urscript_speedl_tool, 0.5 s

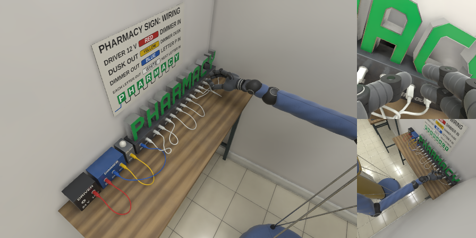R 199 681 989, -72 25 65, 53 -40 74, 13, tips 0 -18 177, 15 17 178, -15 17 178. Base. Camera 1608, 1 72 69, 100 -1 0

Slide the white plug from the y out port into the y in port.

speedl(in_tool([-0.052, 0.115, 0.022, 0.00, 0.00, 0.29]), a=5)
rq_move(234)
set_thumb([0.000, 0.000, 0.000])
set_index([0.000, 0.000, 0.000])
set_middle([0.000, 0.000, 0.000])
set_base([0.000, 0.000, 0.000])
